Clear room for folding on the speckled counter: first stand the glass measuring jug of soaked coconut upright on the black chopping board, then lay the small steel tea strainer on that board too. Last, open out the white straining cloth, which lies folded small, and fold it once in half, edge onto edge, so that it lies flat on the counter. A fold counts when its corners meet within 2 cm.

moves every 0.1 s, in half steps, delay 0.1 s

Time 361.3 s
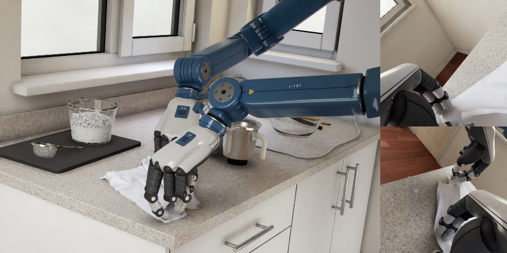C515 R507631628503599512478512403030t521540676i533592678m509592678r486557594l470556584e564546743 L500632567502600501583498555023t522455676i534410677m509410677r486443593l470444583e629544542

L502508501e486486510
L504508501e488488509
L504510499i500499501e490490511
Le493496512
Li500498501
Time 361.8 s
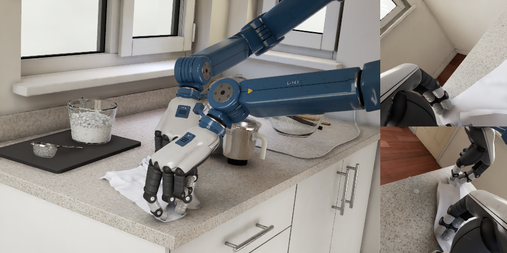C515 R507631628503599512478512403030t521540676i533592678m509592678r486557594l470556584e564546743 L500632567501600501584499555027t521458676i533410678m509410678r486443594l469444585e626540542

Lm500499500
hold
Li501497501m500498500
Lm500499500
Li501496501
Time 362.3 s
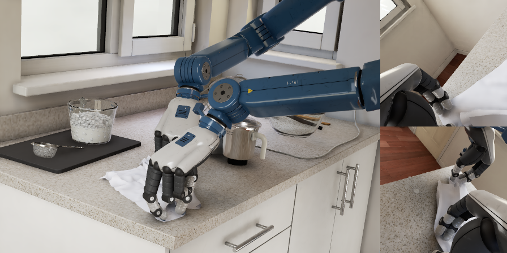C515 R507631628503599512478512403030t521540676i533592678m509592678r486557594l470556584e564546743 L500632567501600501584499555027t521458676i533411678m509408678r486443594l469444585e626539541

Lm500501500
hold
Li500495501
L504510501
Li501495502
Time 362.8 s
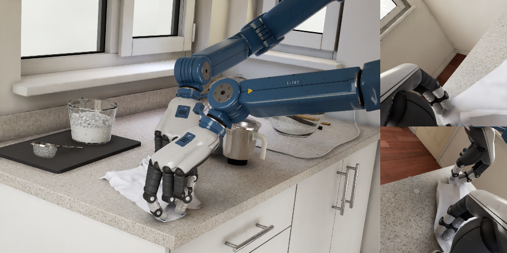C515 R507631628503599512478512403030t521540676i533592678m509592678r486557594l470556584e564546743 L500632567501600501584499555027t521458676i533410677m509409678r486443594l469444585e626539541

L504510501500500500500
hold
Li501494502
L504510501
Lt501500501i501493502
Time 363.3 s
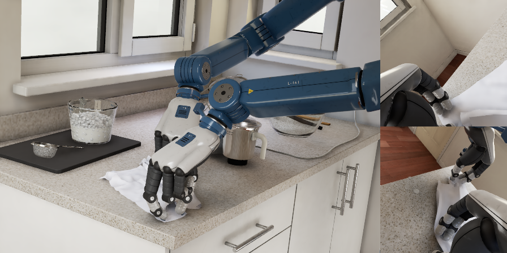C515 R507631628503599512478512403030t521540676i533592678m509592678r486557594l470556584e563546743 L500632567500600501584499555027t521458677i533411678m509409678r486443594l469444585e626540541

hold
Li502492501
hold
Lt501501500
hold
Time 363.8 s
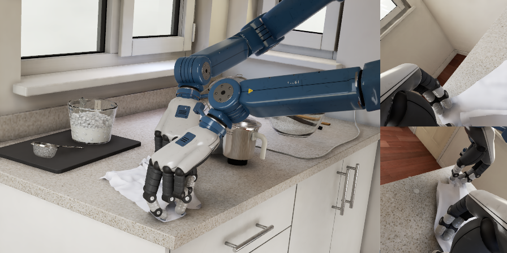C515 R507631628503599512478512403030t521540676i533592678m509592678r486557594l470556584e563546743 L500632567501600501584499555028t521458677i534408678m509409678r486443594l469444585e626539541

hold
Li500496502
hold
Li500496501
hold
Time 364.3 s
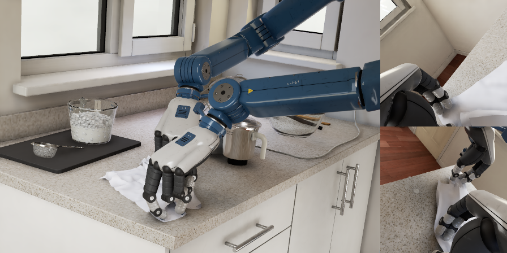C515 R507631628503599512478512403030t521540676i533592678m509592678r486557594l470556584e563546743 L500632567500600501584499555028t521458677i534408679m509409678r486443594l469444585e626540541

Li501496501
Lt501501499
hold
Li500497501
Lt500501500
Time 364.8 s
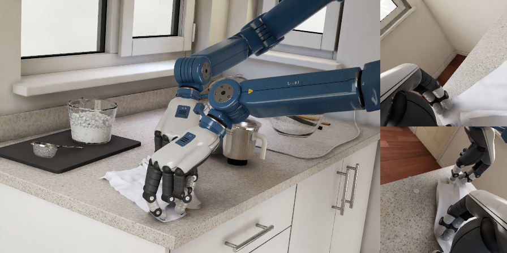C515 R507631628503599512478512403030t521540676i533592678m509592678r486557594l470556584e563546743 L499632567500600501584500555029t522459676i534409678m509409678r486443594l469444585e626540541

Lt500498500i500501500m500501500r500500499l501500499
Lt500494499i500504499m500503499r500500496l501500496
Lt500492499i500505499m500503499
Lt500494499m500503499r500500496l501499496
Lt500496499r500500496l501499496
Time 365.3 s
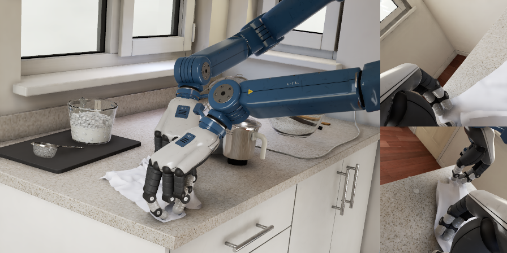C515 R507631628503599512478512403030t521540676i533592678m509592678r486557594l470556584e564546743 L499632567500600501584500555020t522453675i534411677m509412677r486443590l470444581e626540541

Li499504500m500502500r500500496
Lr499499496l500499497
Lt500499500r499499496l500499497
Lt500499500i500503499m500501500r500499496l500499497
Lt500498500i500503499m500501500r500499496l500499497
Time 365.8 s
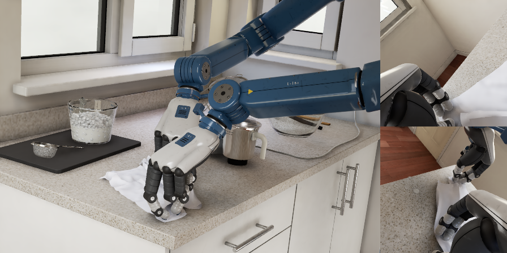C515 R507631628503599512478512403030t521540676i533592678m509592678r486557594l470556584e564546744 L499632567500600500584500555015t522450674i533413678m509414677r486442584l470442575e626540541

Lm500502500
Li500502500r499498498l500499498
Li500503500l500499499
Lt500499500m500501500r500498499
Lr500498499
